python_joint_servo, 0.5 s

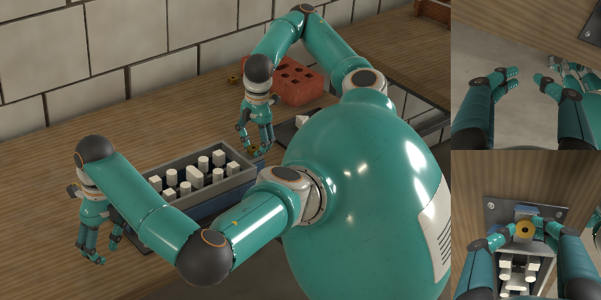R joints 109 66 -67 140 -78 89 112, 316 -126 939, 0 0 -100, -97 23 0, 24, tips 0 -24 145, 12 16 146, -12 19 147. L joints 116 121 -80 116 -69 98 -77, 347 459 1029, -1 0 -100, -15 -99 0, 24, tips 0 21 146, 12 -20 146, -12 -20 147. Torso joints 414. Base. Camera -391 1312 2059, 39 -72 -58, -87 -49 2
right.servo_j([1.895, 1.149, -1.164, 2.446, -1.358, 1.559, 1.961])
right.gripper.move(0.024)
right.move_thumb(0.000, -0.024, 0.145)
right.move_index(0.012, 0.016, 0.146)
right.move_middle(-0.012, 0.019, 0.147)
left.servo_j([2.023, 2.105, -1.389, 2.020, -1.205, 1.713, -1.337])
left.gripper.move(0.024)
left.move_thumb(0.000, 0.021, 0.146)
left.move_index(0.012, -0.020, 0.146)
left.move_middle(-0.012, -0.020, 0.147)
torso.move(0.414)
base.move(0.000, 0.000, 0.000)

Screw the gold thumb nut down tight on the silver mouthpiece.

right.servo_j([1.962, 1.161, -1.219, 2.442, -1.338, 1.523, 2.853])
right.gripper.move(0.009)
right.move_thumb(0.000, -0.016, 0.143)
right.move_index(0.012, 0.010, 0.144)
right.move_middle(-0.012, 0.008, 0.144)
left.servo_j([2.029, 2.107, -1.379, 2.016, -1.202, 1.723, -1.338])
left.move_thumb(0.000, 0.021, 0.145)
left.move_index(0.012, -0.021, 0.146)
left.move_middle(-0.012, -0.021, 0.146)
torso.move(0.411)
